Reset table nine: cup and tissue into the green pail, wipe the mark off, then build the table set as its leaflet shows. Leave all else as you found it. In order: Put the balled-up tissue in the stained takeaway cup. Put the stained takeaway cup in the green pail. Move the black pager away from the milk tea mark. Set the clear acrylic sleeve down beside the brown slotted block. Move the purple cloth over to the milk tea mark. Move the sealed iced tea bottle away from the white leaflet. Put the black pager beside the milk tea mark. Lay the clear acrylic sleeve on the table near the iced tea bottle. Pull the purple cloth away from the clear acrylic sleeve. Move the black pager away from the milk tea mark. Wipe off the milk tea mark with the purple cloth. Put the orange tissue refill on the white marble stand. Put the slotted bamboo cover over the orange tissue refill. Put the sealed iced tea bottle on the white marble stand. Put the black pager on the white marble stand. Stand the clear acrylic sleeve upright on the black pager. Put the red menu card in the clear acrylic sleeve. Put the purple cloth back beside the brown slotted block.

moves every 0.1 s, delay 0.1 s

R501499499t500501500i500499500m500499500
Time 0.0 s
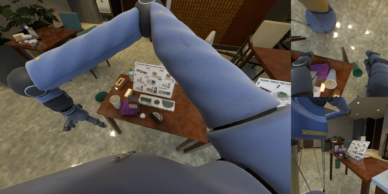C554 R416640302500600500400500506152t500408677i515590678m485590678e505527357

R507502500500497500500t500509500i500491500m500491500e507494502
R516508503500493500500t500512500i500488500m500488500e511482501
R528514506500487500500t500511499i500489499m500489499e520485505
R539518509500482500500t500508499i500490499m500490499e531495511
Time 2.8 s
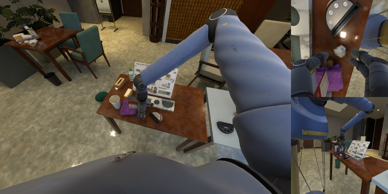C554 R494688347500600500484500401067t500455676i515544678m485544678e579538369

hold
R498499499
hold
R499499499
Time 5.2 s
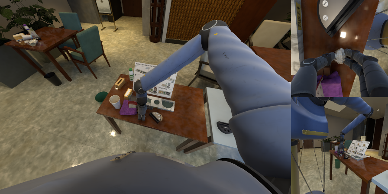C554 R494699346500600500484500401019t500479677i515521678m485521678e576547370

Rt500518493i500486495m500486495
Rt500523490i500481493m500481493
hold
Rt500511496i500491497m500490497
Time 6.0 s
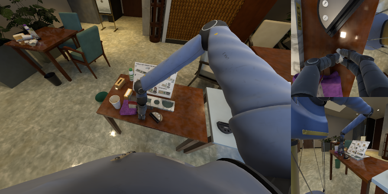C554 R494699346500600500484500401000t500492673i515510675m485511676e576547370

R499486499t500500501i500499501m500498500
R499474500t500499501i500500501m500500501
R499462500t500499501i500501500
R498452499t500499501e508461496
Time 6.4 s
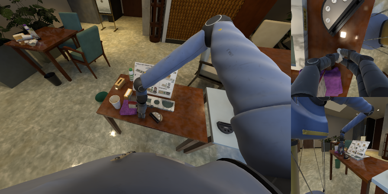C554 R494692346499600500484500401000t500489675i515511677m485512677e578543369

R498448499t500499501i500500501m500499500e506457494
R497447499t500499501i500500501m500501500e506458492
R494447500i500500501e504461491
R487448501m500499500e500462492
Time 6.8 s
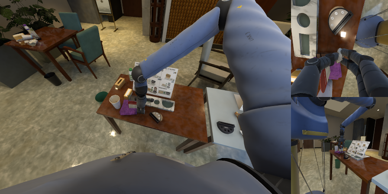C554 R494672346499600501484500401002t500488676i515512678m485512678e580524367

R475454501m500499500e488468494
R464462501e476476497
R454476501e465489501
R448489503e456499503
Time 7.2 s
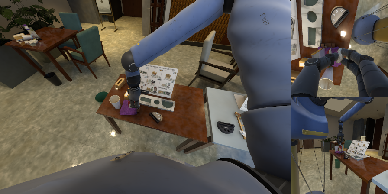C554 R482651347499600500484500401003t500487676i515513678m485513678e575510364

R446500507e454507504
R447504512e455510503
R450508518e458513502
R453511524e461515501
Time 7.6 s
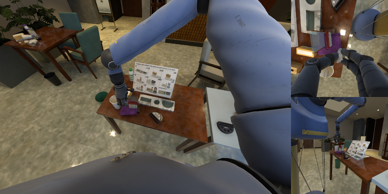C554 R462651350500600499484500401003t500487676i515513678m485513678e555511365

R457514529e465517501
R461515531e466518500
R464515531
R469515529
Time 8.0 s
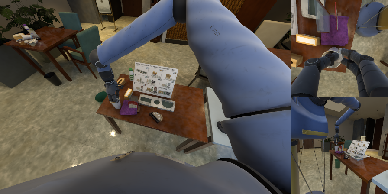C554 R441658364500600499484499401003t500487676i515513678m485513678e537517365

R479514521
R489512511
R496506504
hold
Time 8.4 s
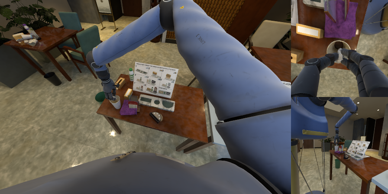C554 R433664372500600499484499401003t500487676i515513678m485513678e528524364

hold
hold
hold
hold
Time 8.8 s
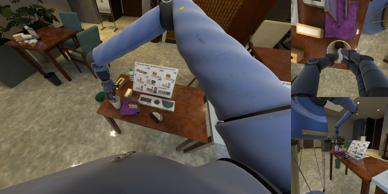C554 R433664372500600500484500401003t500487676i515513678m485513678e528524364

R500499500
hold
hold
hold
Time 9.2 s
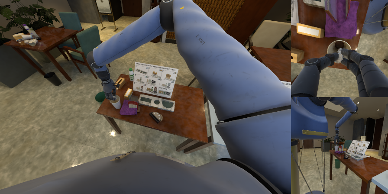C554 R433664372500600500484500401003t500487676i515513678m485513678e528524364

Rt500494501i500506501m500506501
Rt500472503i500528503m500527503
Rt500451502i500544502m500544502
Ri500546499m500547499
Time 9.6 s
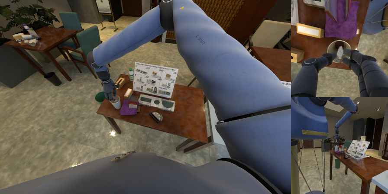C554 R433664372500600500484500401019t500479678i515520679m485521679e528524364

Rt500468497i500533497m500533497
hold
hold
hold
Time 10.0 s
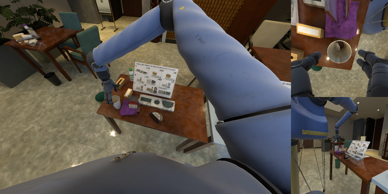C554 R433664372500600500484500401113t500432677i515567679m485567678e528524364

hold
hold
hold
hold
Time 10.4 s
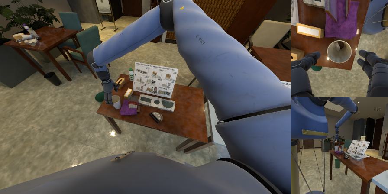C554 R433664372500600500484500401115t500430677i515568678m485568678e528524364

R501503499
R502510499
R502517500
R501522500
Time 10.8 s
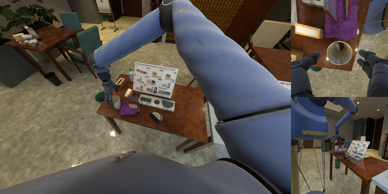C554 R433667372500600500484500401116t500430677i515568678m485568678e528526365

R500523499e494516501
R500521498
R500513499
hold
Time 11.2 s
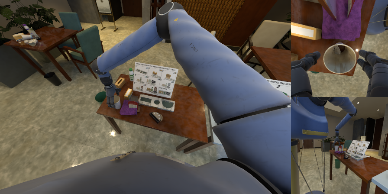C554 R434676372500600499484499401116t500430677i515568678m485568678e526533365

hold
hold
hold
R500499499t500507500i500495500m500495500
